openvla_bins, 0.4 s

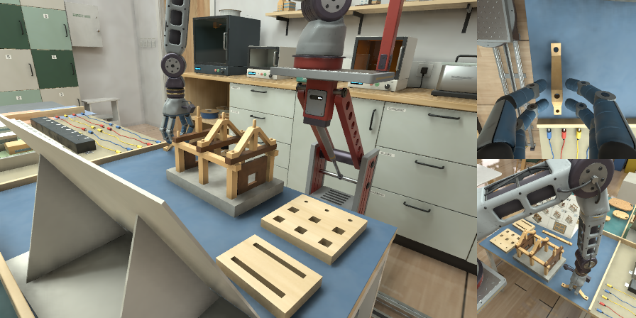R -214 -69 987, -3 93 36, -64 26 -72, 28, tips 18 -22 147, 18 22 147, -18 22 146, -18 -22 147. Base. Camera 356, 3 -93 -36

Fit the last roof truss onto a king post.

128 134 130 128 128 128 55 128 128 128 128 128 128 128 128 128 128 128 128 128 128 128
